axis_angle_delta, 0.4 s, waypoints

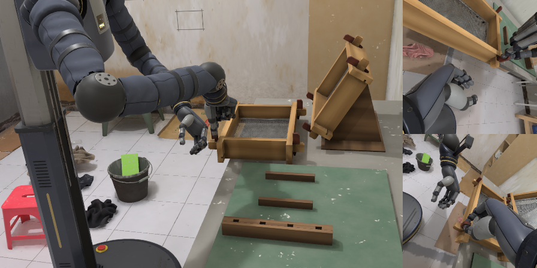R 426 -131 903, -4 5 -100, 23 97 4, 0, tips 15 38 124, 18 55 126, 7 45 64, -10 42 57, -22 42 52. L 341 -55 829, -24 -90 -37, -86 3 50, 24, tips 15 -27 124, 21 -67 125, 4 -66 125, -13 -67 122, -28 -69 109. Camera 472 -1287 1413, -7 91 -41, 100 4 -8

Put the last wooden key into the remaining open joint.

right position: 0.0 0.0 -0.9; rotation: 0.05 0.83 0.55 0.1; gripper: 0.1; thumb: 0.2 1.3 -0.4; index: 0.1 -1.4 -0.6; middle: 0.0 0.0 -0.1; ring: 0.0 0.1 -0.1; little: 0.0 0.0 0.0
left gripper: 2.4; thumb: 0.0 0.0 0.0; index: 0.0 0.0 0.0; middle: 0.0 0.0 0.0; ring: 0.0 0.0 0.0; little: 0.0 0.0 0.0
